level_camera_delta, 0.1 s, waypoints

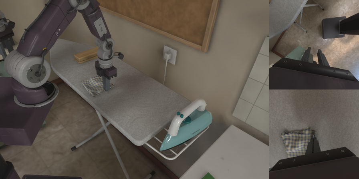R -133 661 854, -4 100 5, 68 7 -73, 2. L -628 533 935, 0 100 0, -36 0 -93, 30. Camera 1554, 1 62 79, 100 -2 0

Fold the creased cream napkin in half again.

R498505501500500501501 L500501502500500500500
